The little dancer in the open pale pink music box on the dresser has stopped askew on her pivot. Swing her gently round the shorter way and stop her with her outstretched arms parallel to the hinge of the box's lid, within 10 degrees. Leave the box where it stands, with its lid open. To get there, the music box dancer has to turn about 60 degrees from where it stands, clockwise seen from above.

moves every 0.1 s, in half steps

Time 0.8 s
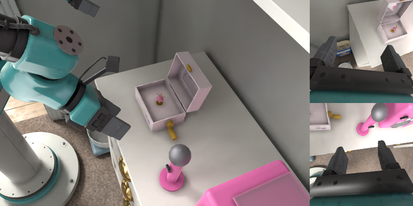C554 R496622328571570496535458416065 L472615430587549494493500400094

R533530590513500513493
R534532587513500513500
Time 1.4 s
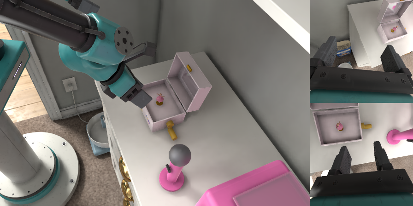C554 R507634357559580505538478410050 L472615430587549494494500400094

R536554576517506517500
R534554564519510519500
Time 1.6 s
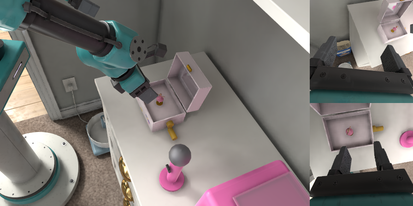C554 R511640365554584509537486408050 L472615430587549494494500400094

R530552550519512516500
R525542530517510513500
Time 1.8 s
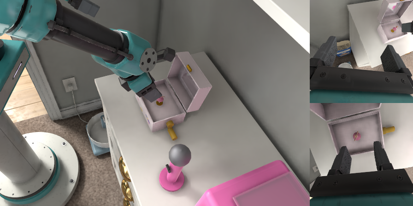C554 R514644368550586512534493406050 L472615430587549494493500400094

R515530514511508510500
R509516504506506506500
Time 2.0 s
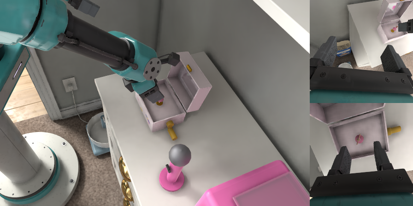C554 R516647370547587514531499405050 L472615430587549494493500400094

hold
hold
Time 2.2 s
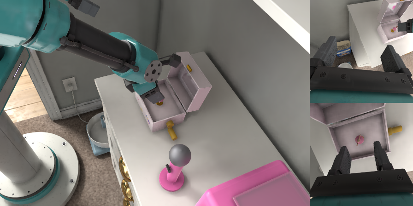C554 R516648371546588514530500405050 L472615430587549494493500400094

hold
R508526509
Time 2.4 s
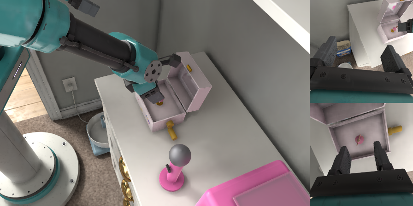C554 R516648371546588514530500405050 L472615430587549494493500400094

R517552517500500500497
R522558517500500500507
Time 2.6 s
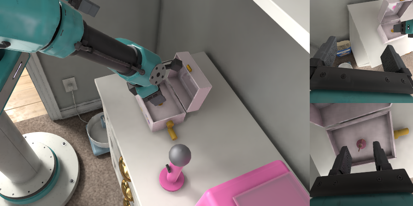C554 R518654373546588515530500405047 L472615430587549494493500400094

R518546510500500500505
R513536506
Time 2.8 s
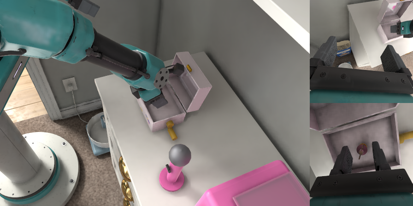C554 R520660374546588515530500405042 L472615430587549494493500400094

R508522502
R505510501
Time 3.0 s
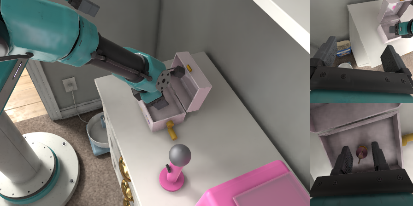C554 R521662374546588515530500405042 L472615430587549494493500400094

hold
R500500500
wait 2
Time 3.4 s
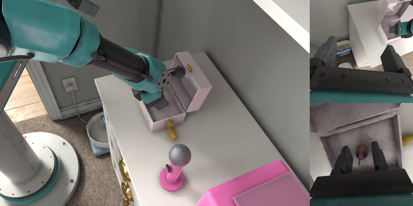C554 R521662374546588515530500405042 L472615430587549494493500400094

hold
R500500500500500500497
hold
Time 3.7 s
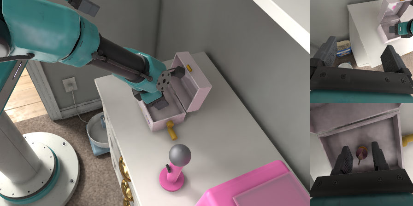C554 R521662374546588514530500405039 L472615430587549494493500400094

R500500500500500500497
hold
